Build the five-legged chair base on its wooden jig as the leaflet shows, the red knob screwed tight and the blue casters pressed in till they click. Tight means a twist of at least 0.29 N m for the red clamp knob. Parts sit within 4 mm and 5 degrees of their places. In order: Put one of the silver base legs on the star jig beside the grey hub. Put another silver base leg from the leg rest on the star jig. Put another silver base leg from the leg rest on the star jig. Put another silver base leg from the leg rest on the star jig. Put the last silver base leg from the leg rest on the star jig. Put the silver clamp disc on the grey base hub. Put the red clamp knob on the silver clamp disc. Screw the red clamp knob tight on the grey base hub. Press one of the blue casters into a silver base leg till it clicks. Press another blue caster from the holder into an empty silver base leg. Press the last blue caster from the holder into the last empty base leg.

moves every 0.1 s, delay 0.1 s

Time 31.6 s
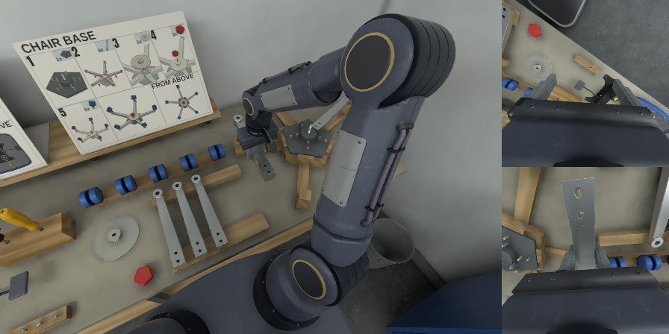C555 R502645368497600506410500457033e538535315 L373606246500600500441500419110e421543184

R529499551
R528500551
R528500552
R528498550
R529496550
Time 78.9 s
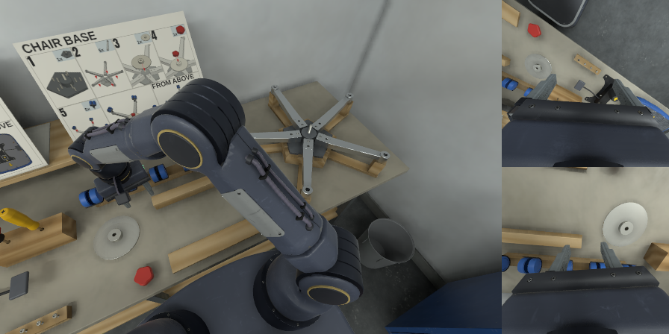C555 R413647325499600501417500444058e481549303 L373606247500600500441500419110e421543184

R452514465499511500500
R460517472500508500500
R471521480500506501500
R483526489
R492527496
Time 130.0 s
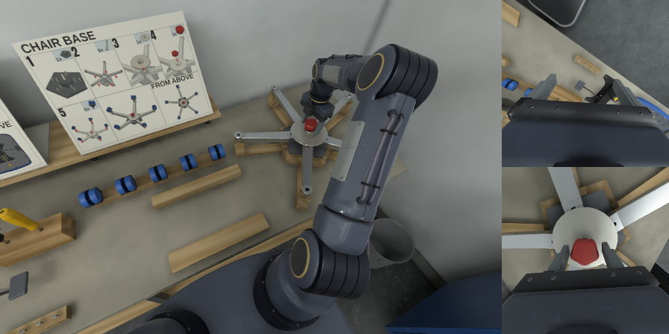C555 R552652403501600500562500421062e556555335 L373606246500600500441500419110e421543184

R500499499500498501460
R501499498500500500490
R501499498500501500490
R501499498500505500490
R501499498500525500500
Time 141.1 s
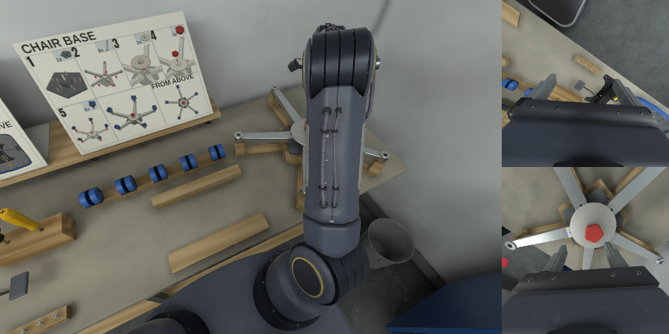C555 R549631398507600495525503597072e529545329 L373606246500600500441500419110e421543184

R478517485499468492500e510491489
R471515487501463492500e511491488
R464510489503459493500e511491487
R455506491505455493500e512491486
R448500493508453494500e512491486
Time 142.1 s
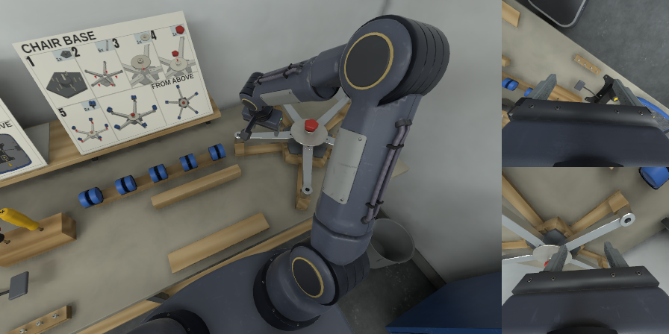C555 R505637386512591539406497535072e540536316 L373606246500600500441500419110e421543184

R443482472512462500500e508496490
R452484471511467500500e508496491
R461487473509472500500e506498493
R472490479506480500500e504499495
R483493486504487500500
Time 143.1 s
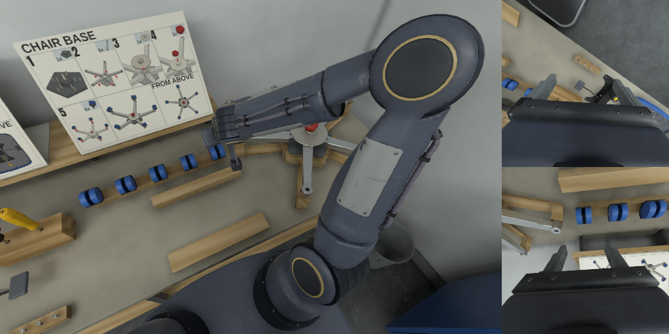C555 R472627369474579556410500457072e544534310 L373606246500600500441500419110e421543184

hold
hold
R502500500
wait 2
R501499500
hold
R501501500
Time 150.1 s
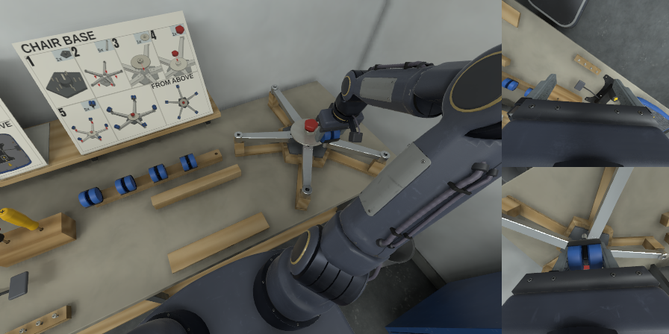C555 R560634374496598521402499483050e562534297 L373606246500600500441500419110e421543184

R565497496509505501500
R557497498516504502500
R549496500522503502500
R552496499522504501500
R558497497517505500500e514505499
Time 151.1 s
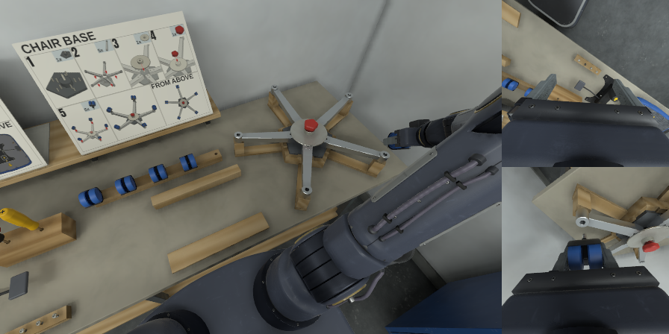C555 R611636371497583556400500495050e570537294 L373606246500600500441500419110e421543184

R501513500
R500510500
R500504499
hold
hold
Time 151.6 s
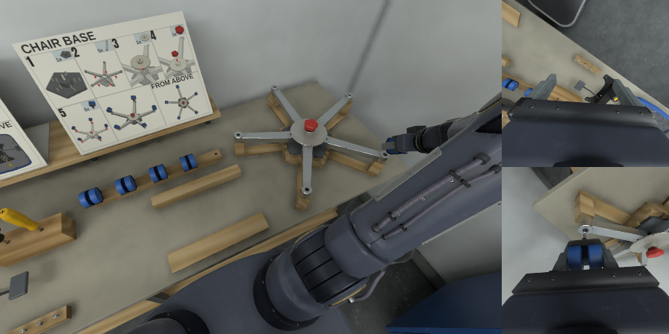C555 R611641371498583556400500495050e574539296 L373606246500600500441500419110e421543184

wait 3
R499499500
R498499500
hold
hold
R500500499
R499502498
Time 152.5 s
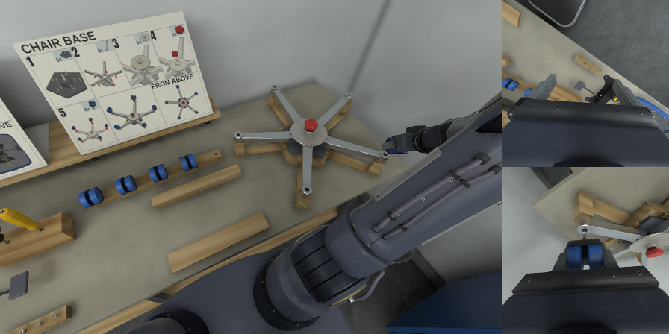C555 R611641371498583556400500495050e574539296 L373606246500600500441500419110e421543184

R498504497
R498506497
R499507498
R500507499
R500506500
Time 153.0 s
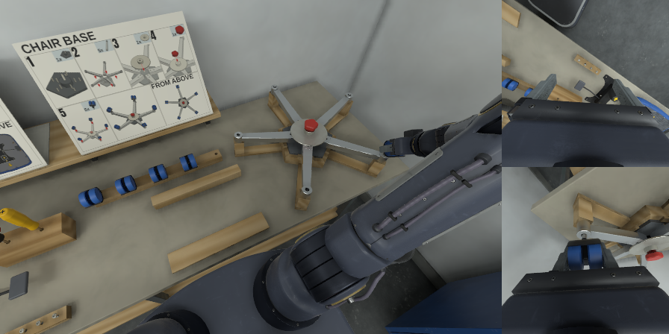C555 R611644371498583556400500496050e575540296 L373606246500600500441500419110e421543185

hold
hold
hold
R499504500
R499509500
R499512500
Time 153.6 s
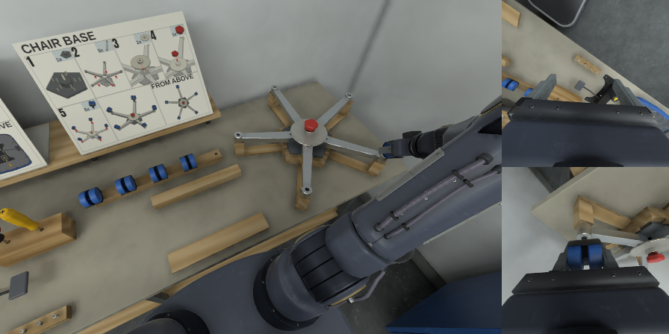C555 R611646371498583556400500496050e576541296 L373606246500600500441500419110e421543185

R499512500
R499513500
R499516499
R498512500
R498508500
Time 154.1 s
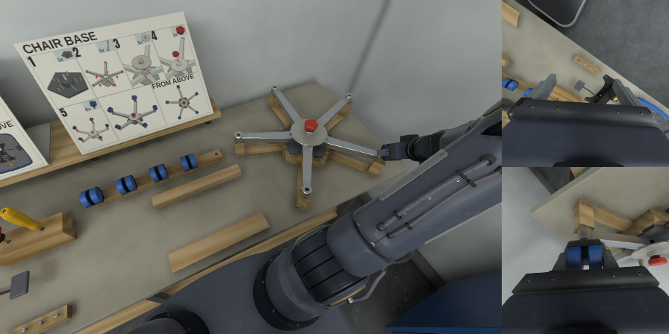C555 R611649371498582557400501496050e579543298 L373606247500600501441500419110e421543185

R498503500
R498498499
R498496499
R498494499
hold
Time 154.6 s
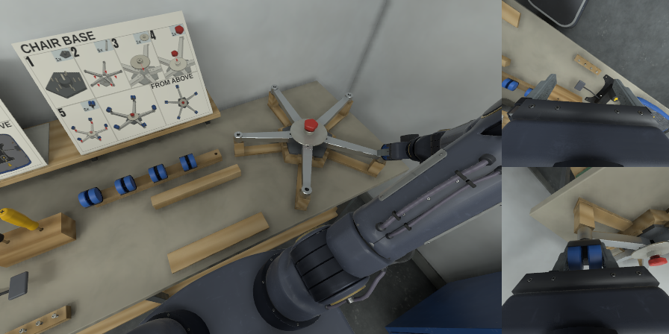C555 R611648371498582557400501496050e578542296 L373606246500600500441500419110e420543184

hold
hold
R498498500499500501523
R498500500
R498500500
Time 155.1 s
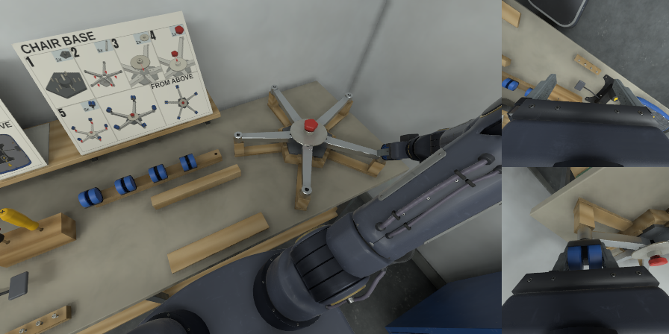C555 R611648371498583556400501496050e577542297 L373606246500600500441500419110e420543184

R498499499
R500492492
R501482485500500500500
R502470479
R499464477
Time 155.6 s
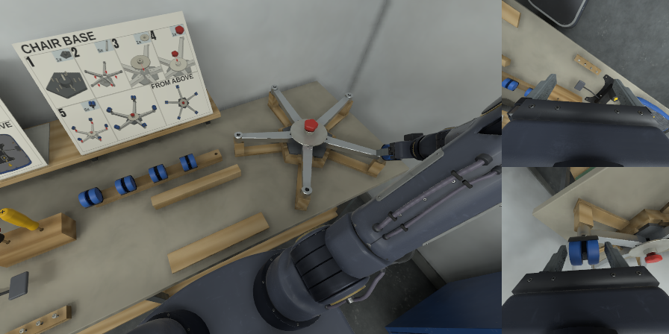C555 R610643367498583556400500496073e575540295 L373606246500600500441500419110e421543184

R485465481499499500500
R467472486497497500500
R452484491488496500500
R446494492478495499500
R445500494472495498500
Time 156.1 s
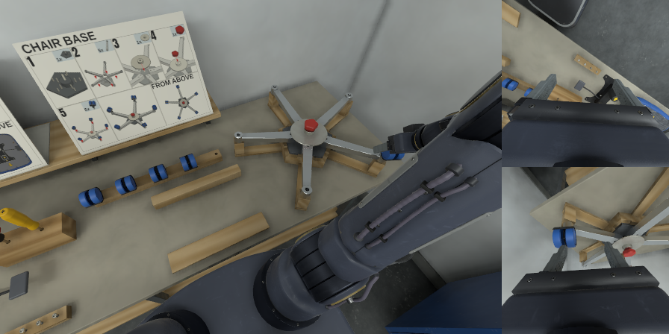C555 R596630359496588547400500492073e558530288 L373606247500600500441500419110e421543185

R443502493469495496500
R441502494469496495500
R437501496479496496500
R431500500491495498500
R427500500499495500500
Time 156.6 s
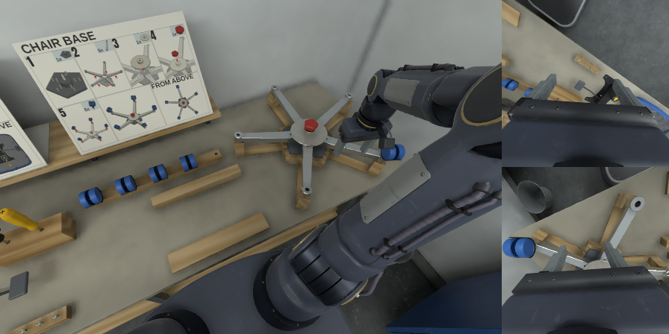C555 R565631356500600504401501484073e558531288 L373606246500600500441500419110e421543184

R427500500500495501500
R428500499501495501500
R428500497501494501500e513510521
R429500498501494501500
R429500500500495502500
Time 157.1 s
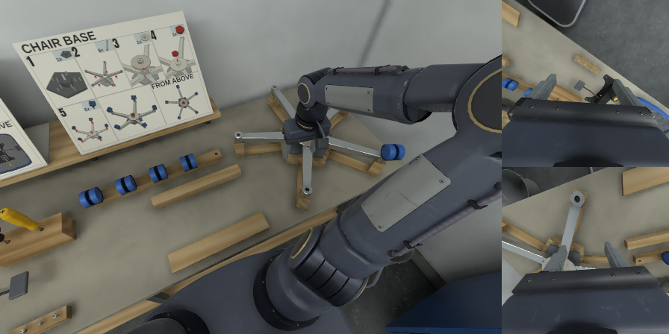C555 R528630356500600505403501474073e562533293 L373606246500600500441500419110e421543185

R428500502500495502500
R429502502501495501500
R429506502501495501500
R429510502503495502500
R428514504515496506500e463514536
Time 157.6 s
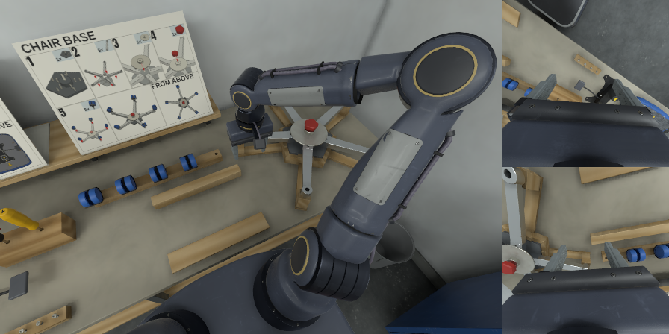C555 R491632357498600506406500466073e560544320 L373606246500600500441500419110e421543184

R428515505529497512500e460504519
R431516505534496515500e454499511
R435516505533496516500e442496505
R446518506524496512500e441499502
R456521506513497507500e450508506
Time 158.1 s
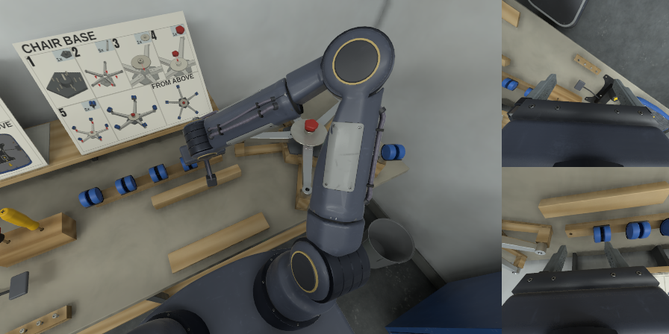C555 R456641360479584550408500460073e536547332 L373606246500600500441500419110e421543184

R471522509504498503500
R484522511
R491520512
R493519512
R496512509
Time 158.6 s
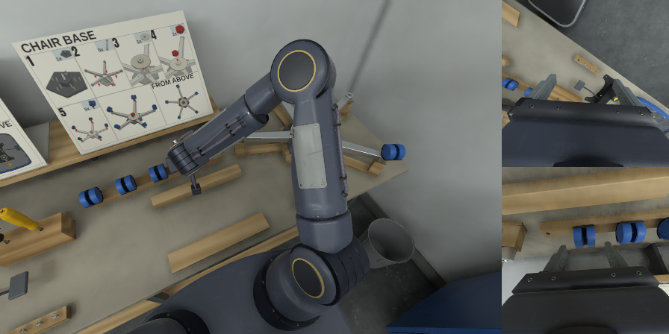C555 R443652365474580554409500458073e519554337 L373606246500600500441500419110e421543184

R500505504
hold
hold
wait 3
R502499500
hold
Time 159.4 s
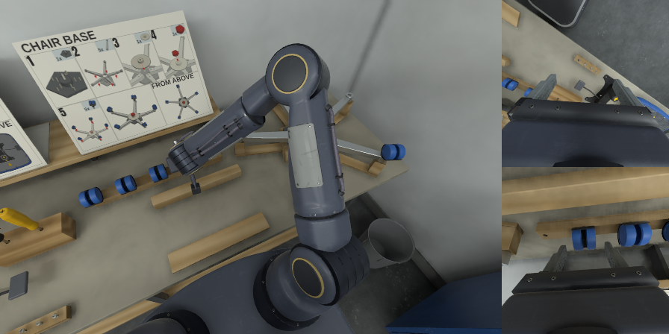C555 R443654367474580554409500458073e517557339 L373606246500600500441500419110e421543184

hold
hold
R499507504
R497515509501500500500
R496522513501499500500
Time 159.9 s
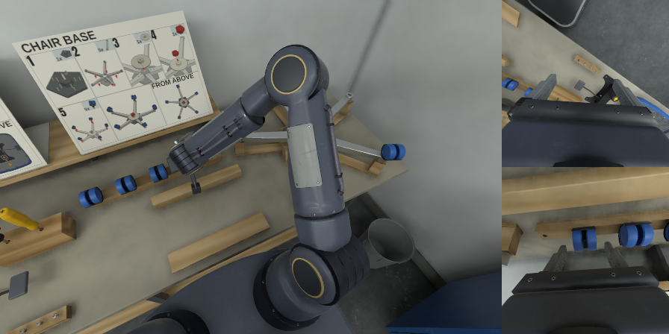C555 R442656368474580554409500458073e517557340 L373606246500600500441500419110e421543185

R495523514501499501500
R495522513
R495519511
R497511507501500500500
hold
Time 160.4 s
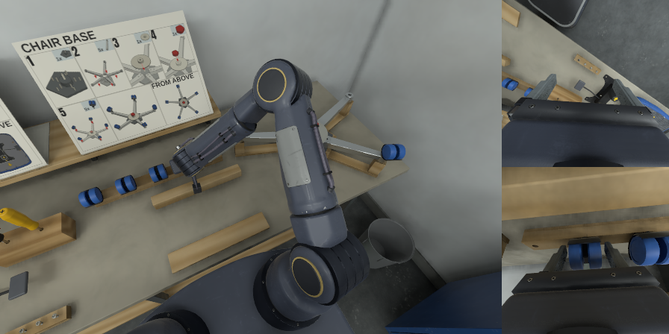C555 R439667375473579555410500457073e512566345 L373606246500600500441500419110e421543184

hold
R501499499500500500460
R501499499500500500460
R501499499500500500460
hold
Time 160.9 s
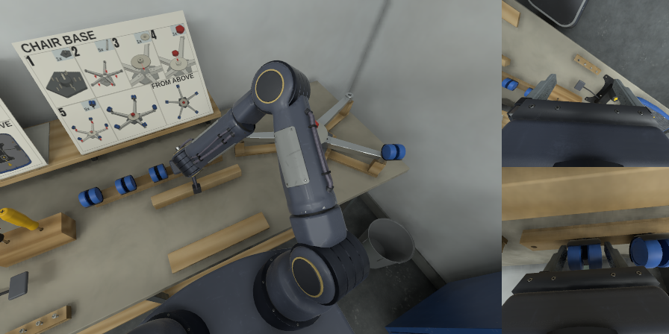C555 R439668375474579556410500457064e511567345 L373606246500600500441500419110e421543184

R501499500500500500460
R501499500500500500490
R501498500500500501490
R501492500500500501490
R501485500
R500479498
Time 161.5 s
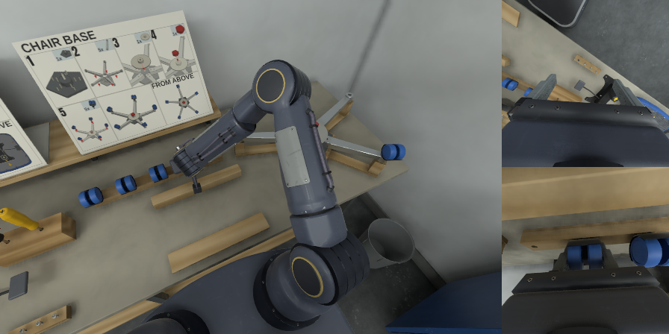C555 R439667375473579555410500457050e512566345 L373606246500600500441500419110e421543184

R500474498
R502467498
R503462499
R502467499
R501478500
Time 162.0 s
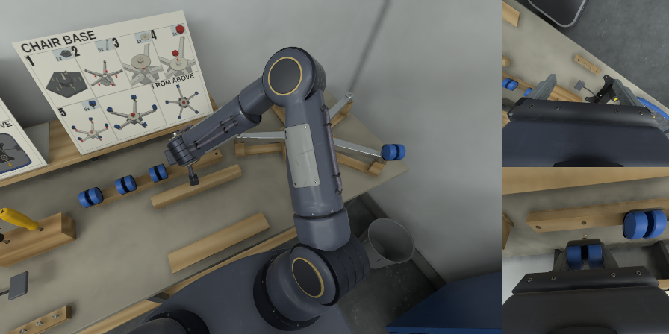C555 R440652375473579556410499457050e517557340 L373606246500600500441500419110e421543184

R501490500
hold
R501499499
hold
R502498500
R511496504500501500500
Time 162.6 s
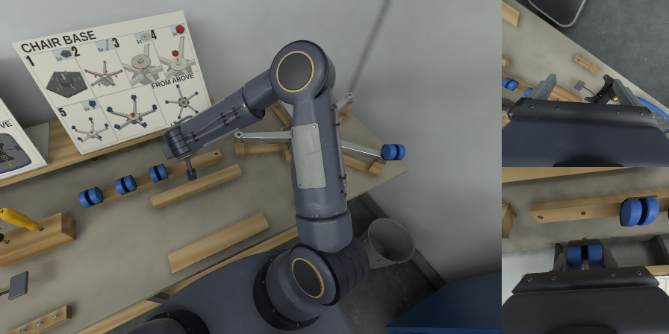C555 R440647375473579555410500457050e519555338 L373606246500600500441500419110e421543184

R523494509500503500500
R539490516500506500500
R552487522499508500500e536487492
R561484527499510499500e541486489
R565484529499510499500
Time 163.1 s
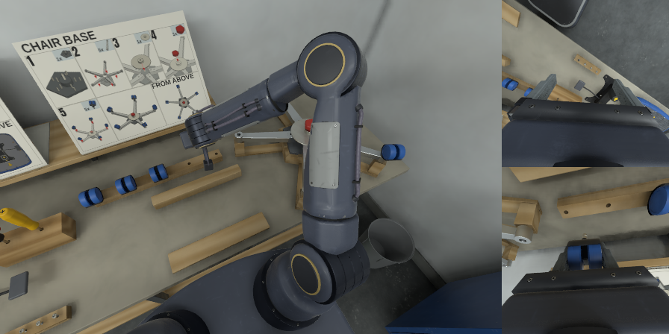C555 R457643382478579557406499465050e529550335 L373606246500600500441500419110e421543184

R567487529500510500500
R569490529500510500500
R566493530499510499500
R567494532499510499500
R565496532500510500500
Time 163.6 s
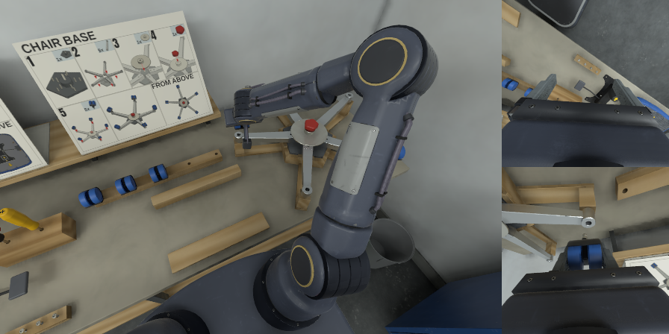C555 R491638398489580559402500482050e547545327 L373606246500600500441500419110e421543184

R564497533500510500500e523503495
R564497532500509500500
R567496532500509500500
R567494532500509500500
R566494532499510500500
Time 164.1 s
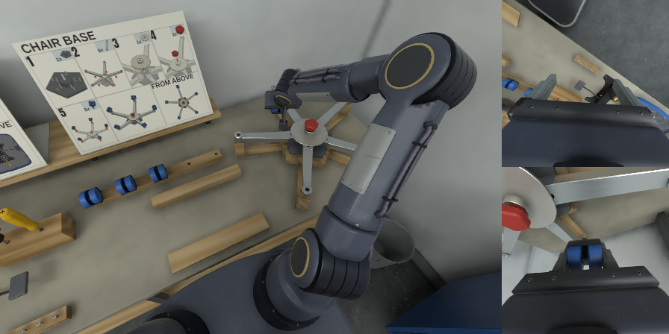C555 R525636415499581559400500499050e558546324 L373606246500600500441500419110e421543184

R564496531500509499500e520515506
R567497530500509499500
R568496529500509500500
R566495527500509500500
R567496529500509500500
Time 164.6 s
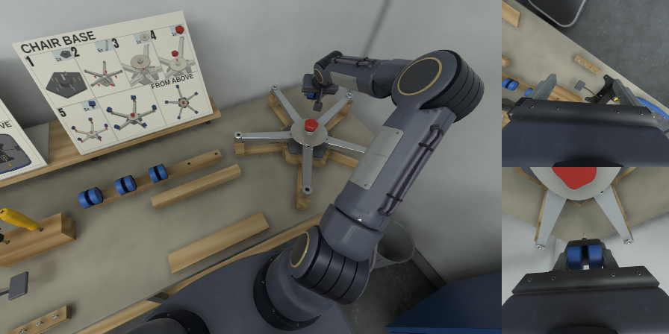C555 R558635431509581557401500515050e568554327 L373606246500600500441500419110e421543184

R568498531500510500500
R566498530500510500500e514537520
R561497527500509499500
R551499521500507499500
R539502517500505500500
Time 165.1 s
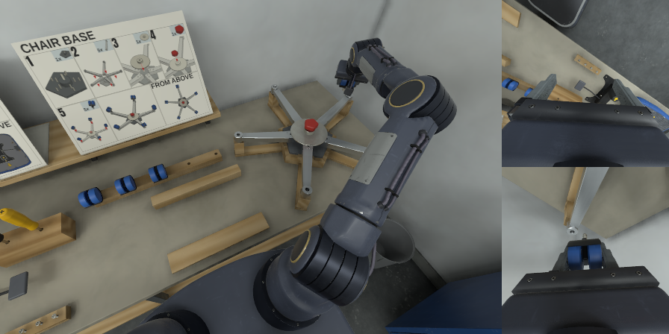C555 R592634446518582554405500531050e575570336 L373606246500600500441500419110e421543184

R524507510501503500500
R510510504501502499500
R503511500
R500511498
R500507498
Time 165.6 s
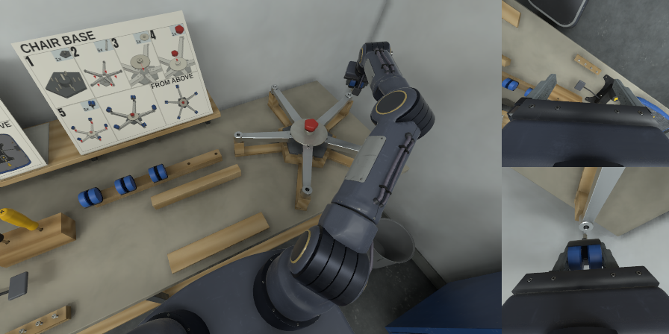C555 R601639450521582553406501535050e575581341 L373606246500600500441500419110e421543184

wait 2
R499498499
hold
R499498499
hold
R499497498
R499498498
hold
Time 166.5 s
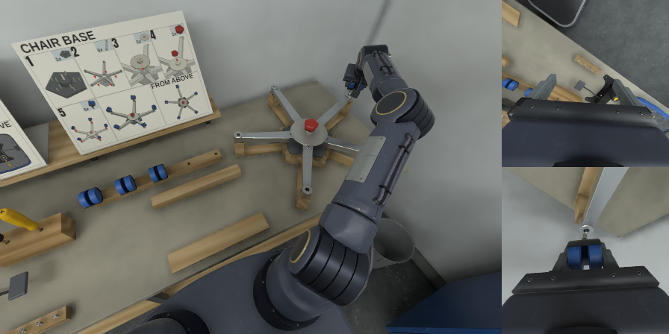C555 R600640449521582553406501535050e576581341 L373606246500600500441500419110e421543184

hold
R498500499
R497502499
R497504499
R499506498
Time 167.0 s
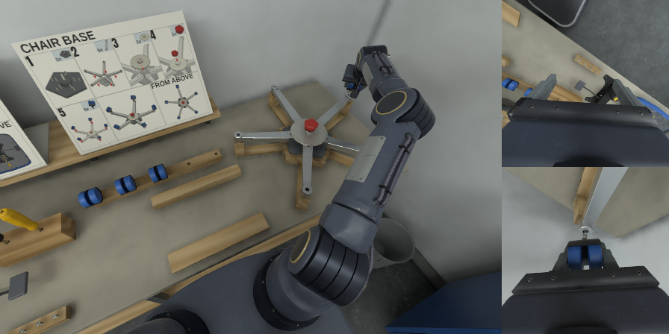C555 R600641449521582554406501535050e575581341 L373606246500600500441500419110e421543184

R500507498
R501507498
R500504499
hold
hold
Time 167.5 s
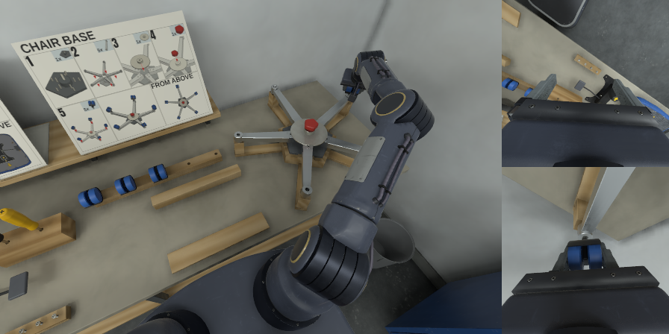C555 R600645449520582554406501535050e576582342 L373606246500600500441500419110e421543184

hold
hold
R500502498
R500507498
R500511498
R500511499
